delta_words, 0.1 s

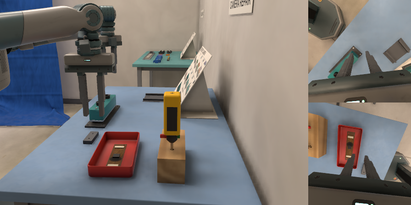R -175 253 733, 0 100 0, -100 0 3, 34. L -212 233 1259, 0 100 0, 69 0 72, 44. Camera 402, 0 30 96, 100 0 0

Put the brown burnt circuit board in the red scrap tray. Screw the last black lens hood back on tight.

done
